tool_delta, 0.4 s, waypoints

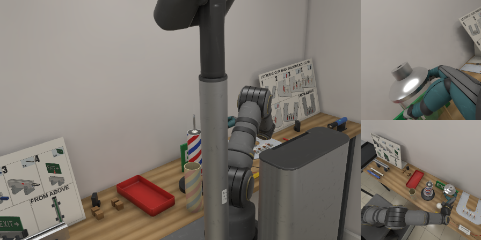R 115 634 1434, -95 26 19, 19 0 98, 69, tips 11 0 105, 18 82 106, 3 82 105. Base. Camera 831, -2 39 92, 100 6 0

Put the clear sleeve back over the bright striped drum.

R669464473501500500485t504546491i499471500m501483499
